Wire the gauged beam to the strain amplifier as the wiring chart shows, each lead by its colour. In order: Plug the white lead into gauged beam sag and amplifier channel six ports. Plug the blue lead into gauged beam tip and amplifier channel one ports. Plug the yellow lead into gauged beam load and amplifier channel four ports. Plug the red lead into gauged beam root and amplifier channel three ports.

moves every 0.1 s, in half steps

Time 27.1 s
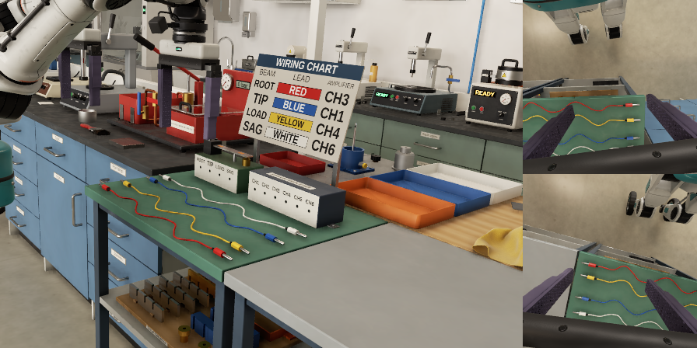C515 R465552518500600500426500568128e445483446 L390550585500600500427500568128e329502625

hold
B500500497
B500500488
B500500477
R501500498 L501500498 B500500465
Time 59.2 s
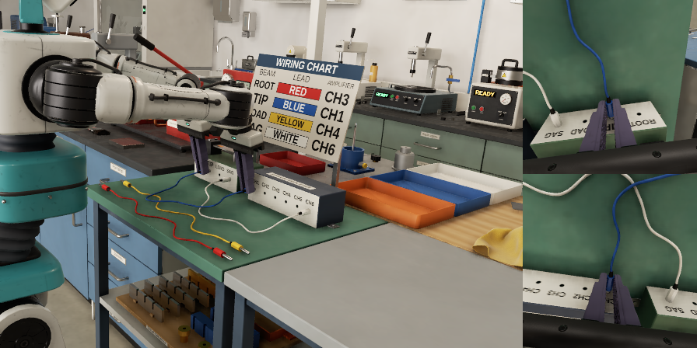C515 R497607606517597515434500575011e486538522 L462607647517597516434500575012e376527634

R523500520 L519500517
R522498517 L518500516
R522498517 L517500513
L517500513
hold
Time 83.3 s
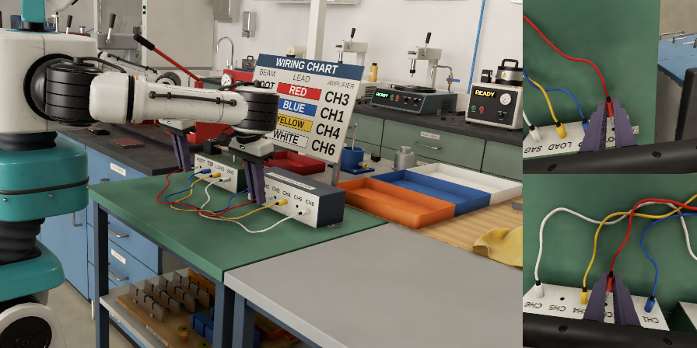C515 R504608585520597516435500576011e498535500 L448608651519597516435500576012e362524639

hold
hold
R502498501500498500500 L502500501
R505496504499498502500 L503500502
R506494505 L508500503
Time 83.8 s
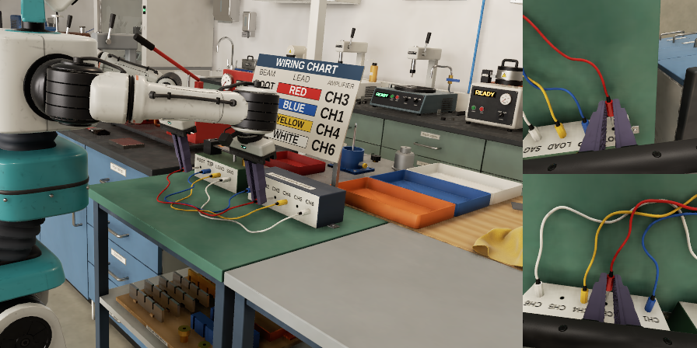C515 R505608585519597516434500575011e498535500 L448608652519597516435500576012e362524639

R508496506 L508500506
R508500509 L507500508
R508500509 L510500507
R510500507 L510500507
R510500507 L511498509500500500500e511494496
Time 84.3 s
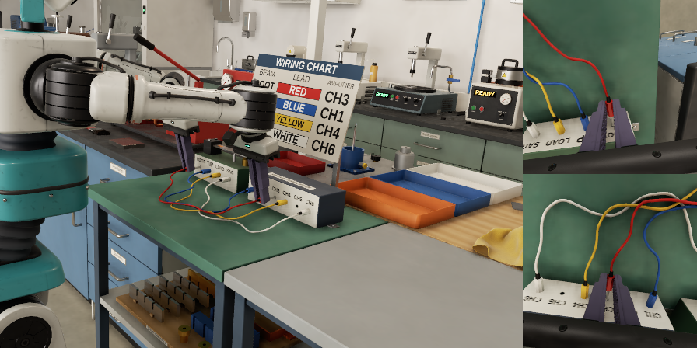C515 R507607587518597516434500575011e497535502 L450607653519597516435500576012e364525638

R511498511 L511502511
R508498509 L510500510
R508498509 L508502509
R511498511 L511502509
R513498513 L511502511
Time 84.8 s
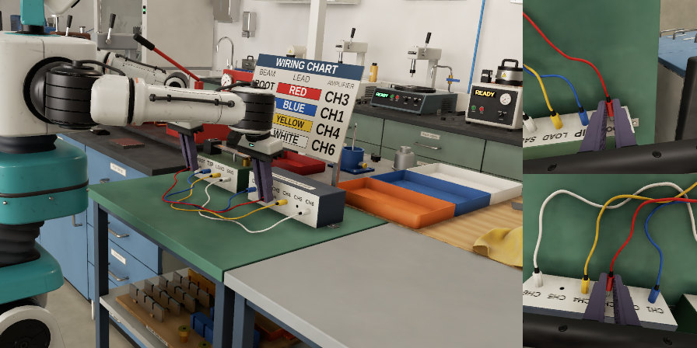C515 R509607589518597515434500575011e497536504 L452607655518597516434500575012e367525637

R511500511 L511502511
R513500513 L511502511
R515500514 L515502514
R518500516 L517502518
R519500517 L518502519
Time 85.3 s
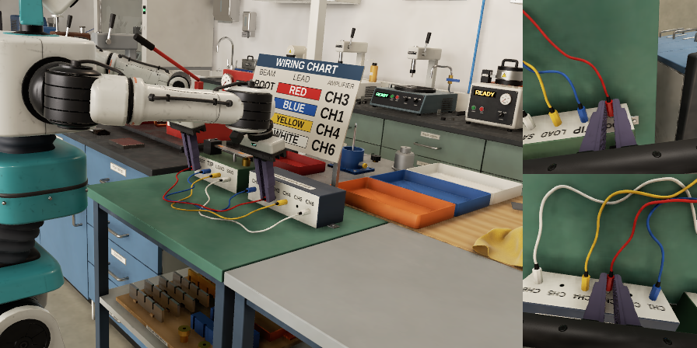C515 R510607590518597515434501575011e496536506 L454607657517597515435500576012e370526636

R521502519 L518500519
R521502519 L518500519
R519502517 L518500519
R518502516 L518500519
hold
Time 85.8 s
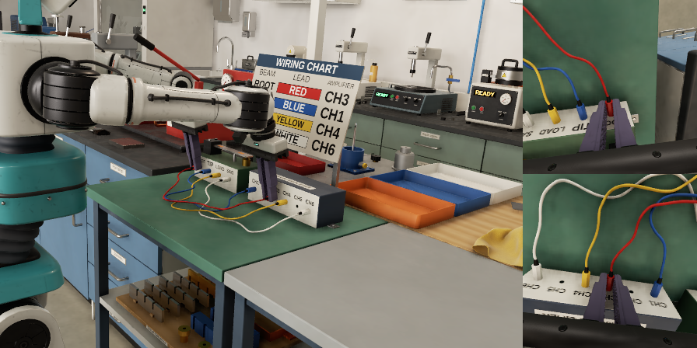C515 R512607591517597514434501575011e495536508 L455607657517597515435500576012e372526636

R516502515 L517500518
R513502513 L513500515
R510502507 L510500510
R506502505 L507500508
R502502501 L504500505
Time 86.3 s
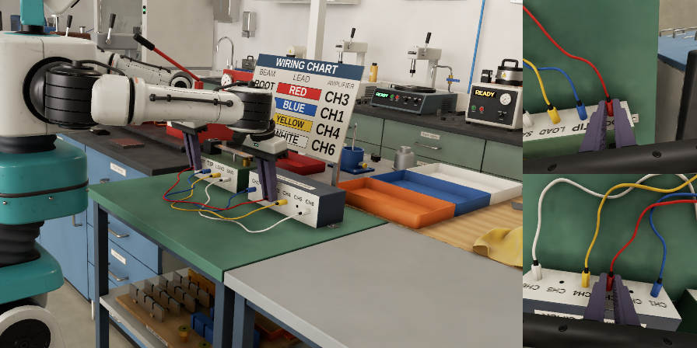C515 R512607592518597515434500575011e495536507 L455607657518597515435500576012e371526636

R498502499 L500500503
R495500496 L498500499
L497498498
R495500496
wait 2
R497500498 L497498500
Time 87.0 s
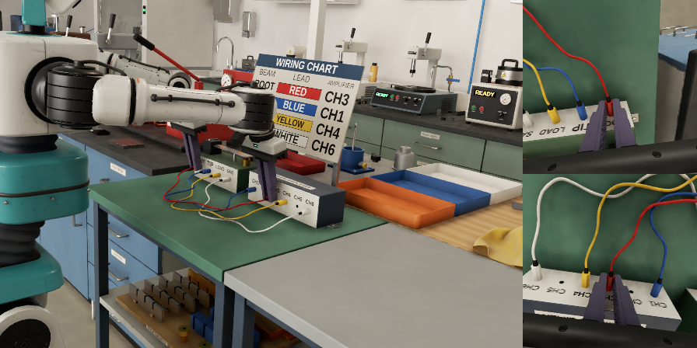C515 R512607592519597516434500575011e496536505 L455607657519597516435500576012e369526637

R500500497499500502518 L499498502500500500518
hold
L499498502
hold
R500500500
hold
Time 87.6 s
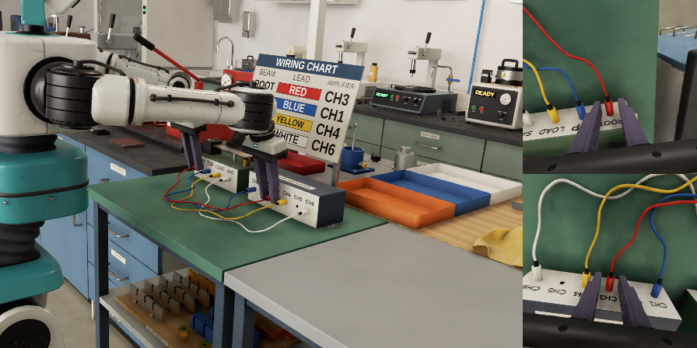C515 R512607591518597516434500575029e496536505 L455607658519597516435500576030e369526637

R500498500 L500498500
R498490499 L500490497
R495480496 L498480496
R493464490 L490462490e486474502
R487448480500500500540 L482446481500500500540
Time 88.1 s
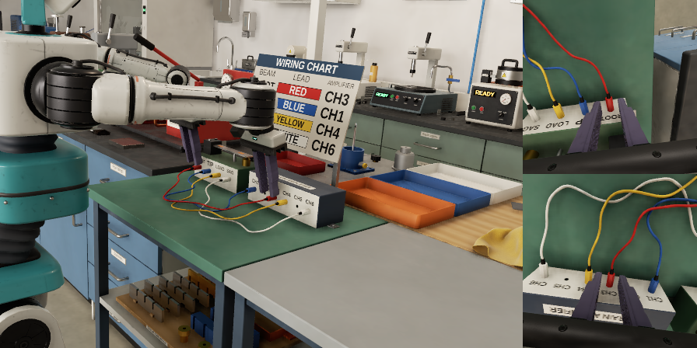C515 R510601590519597516434500575029e497534504 L453601656519597517435500576030e367523637

R478438460500500500540 L466438466499500502540
R468438440500500500540 L450440457499500502540
R463440431500500500540 L443438453500500500540
R459442428497500500540 L441438452500500500540e440466502
R461442429497500500540 L441438452499500502540
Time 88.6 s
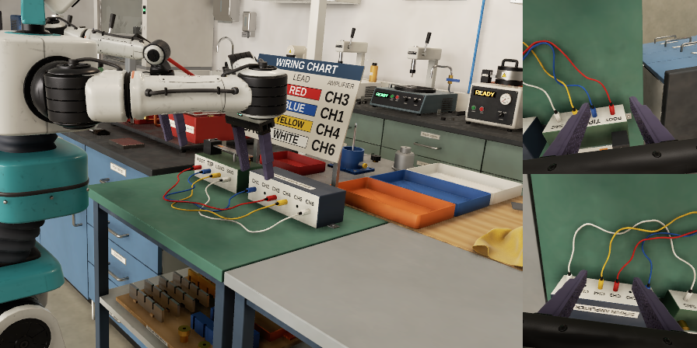C515 R501584573520597516434501575091e501525490 L439583644519597517435500576076e353514638

R461440432499500502540 L441440449496500502540
R463440431499500502527 L443442446499500502540
R465440430 L448444447499500502520
R469446438 L453450453
R473456449 L461456462e472480491
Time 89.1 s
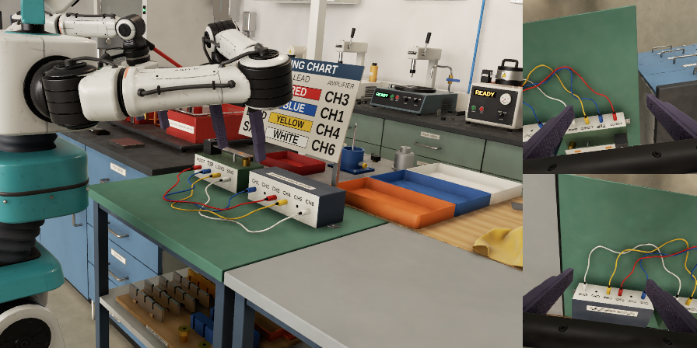C515 R491568555520597517434500575128e502519475 L424568631519597516435500576128e339509637

R480470467 L474468475
R486482482 L485480483
R493492492 L493492492
hold
hold
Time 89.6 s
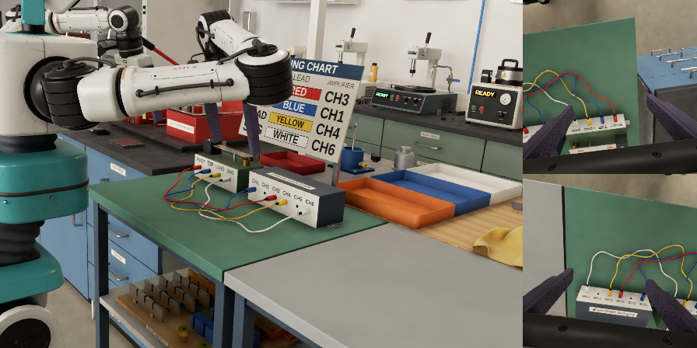C515 R489565551519597516434501575128e502517472 L421564628519597516435500576128e336506636

hold
hold
hold
hold
hold
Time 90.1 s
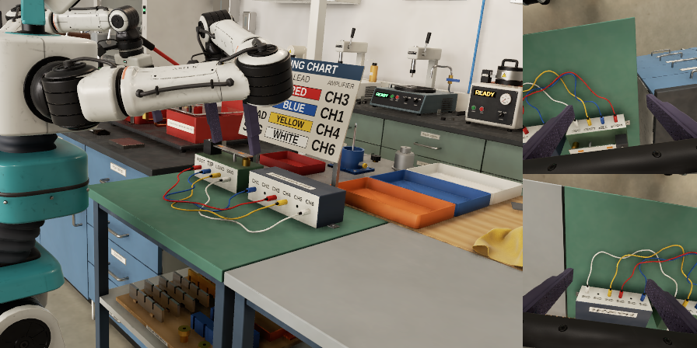C515 R489565551519597516434501575128e502517472 L421564628519597516435500576128e336506636

done
